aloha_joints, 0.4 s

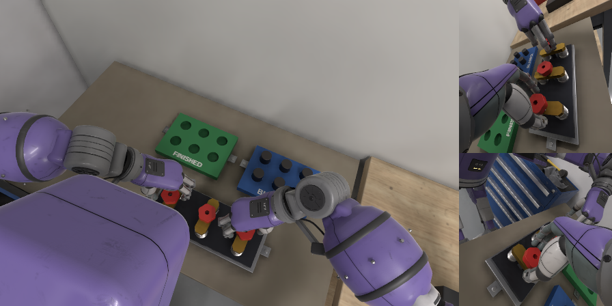R joints 148 48 -107 107 139 -70 -65, 423 -94 102, 0 -1 -100, -41 91 -1, 51, tips 16 14 124, 24 80 125, 6 80 126, -10 40 66. L joints 142 61 -94 130 97 -58 13, 422 97 103, 0 1 -100, -53 85 1, 51, tips 15 -14 124, 24 -80 125, 6 -80 126, -10 -40 65. Torso joints 330. Camera 262 -84 709, 46 15 -87, 42 -91 7
[2.486, 1.057, -1.644, 2.265, 1.699, -1.013, 0.233, 0.53, 0.015, -0.014, 0.124, 0.024, -0.080, 0.125, 0.006, -0.080, 0.126, -0.010, -0.040, 0.065, 2.575, 0.835, -1.859, 1.861, 2.422, -1.216, -1.130, 0.53, 0.016, 0.014, 0.124, 0.024, 0.080, 0.125, 0.006, 0.080, 0.126, -0.010, 0.040, 0.066, 0.330]

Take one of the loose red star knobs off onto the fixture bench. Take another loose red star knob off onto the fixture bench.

[2.240, 0.918, -1.416, 1.947, 2.146, -1.291, -0.764, 0.53, 0.015, -0.014, 0.124, 0.024, -0.080, 0.125, 0.006, -0.079, 0.126, -0.010, -0.040, 0.065, 2.789, 0.996, -2.027, 2.191, 1.987, -0.820, -0.147, 0.53, 0.016, 0.013, 0.124, 0.024, 0.080, 0.125, 0.006, 0.080, 0.126, -0.010, 0.040, 0.066, 0.330]
